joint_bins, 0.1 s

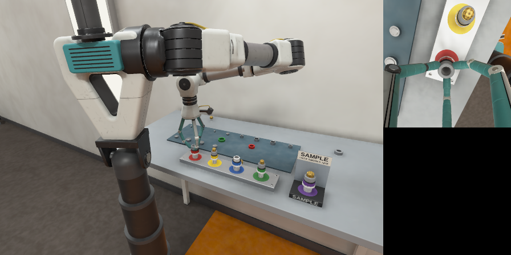R joints 77 56 -101 132 -111 80 115, 295 -158 78, 1 -1 -100, -81 58 -1, 25, tips 0 -21 198, 16 9 198, -16 9 198. Torso joints 496. Base. Camera -524 -319 561, 89 18 -42, 16 -98 -8

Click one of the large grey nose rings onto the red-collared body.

127 128 128 128 127 128 128 15 128 128 128 128 128 128 128 128 128 128 128 128 128
